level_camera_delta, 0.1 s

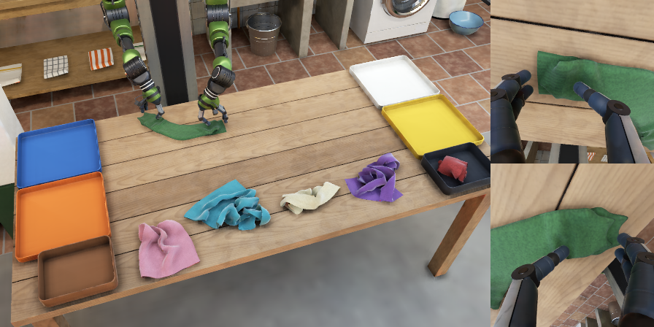R -400 1347 1502, -1 100 1, -80 -2 60, 64, tips 0 -12 145, 12 69 147, -12 69 147. L -155 1347 1456, 2 100 0, -94 2 -34, 57, tips 0 10 146, 12 -64 147, -12 -64 147. Base. Camera 1393, 0 74 67, 100 0 0

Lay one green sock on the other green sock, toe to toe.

R480484515499500499501t500500500i500500500m500500500 L520481507500500502501t500500500i500501500m500500500 B500500500
